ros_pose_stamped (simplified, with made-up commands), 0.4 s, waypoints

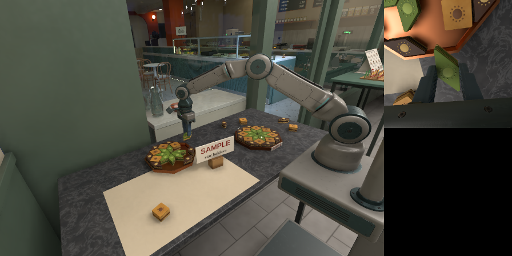R 646 306 953, 0 0 -100, 99 -12 0, 30. Base. Camera -89 812 1415, 72 -53 -44, -61 -79 -6
pose: {position: {x: 0.6459, y: 0.3064, z: 0.9525}, orientation: {x: -0.747, y: -0.665, z: -0.001, w: 0.000}}
gripper: {position: 0.0298}
base: {forward: 0.0000, left: 0.0000, turn_left: 0.000}

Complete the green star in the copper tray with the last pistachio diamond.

pose: {position: {x: 0.6366, y: 0.3831, z: 0.9392}, orientation: {x: -0.736, y: -0.677, z: -0.002, w: 0.002}}
gripper: {position: 0.0259}
